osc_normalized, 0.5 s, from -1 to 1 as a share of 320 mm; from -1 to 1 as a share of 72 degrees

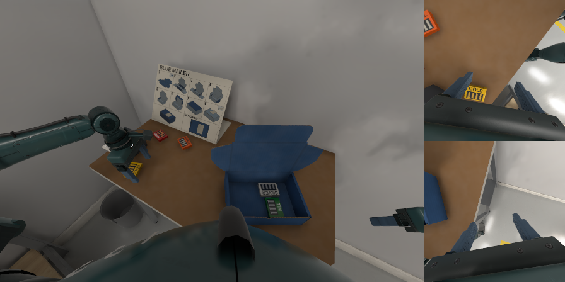R 301 -457 121, 27 3 -96, 10 -99 0, 78. L 409 291 108, 0 -16 -99, -100 1 0, 92. Base. Camera 110 9 574, 70 7 -72, 10 -99 0

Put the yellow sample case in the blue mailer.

[0.000, 0.000, 0.000, 0.000, 0.000, 0.000, -0.42, 0.000, 0.000, 0.000, 0.000, 0.000, 0.000, -0.67, 0.122, 0.198, 0.000]
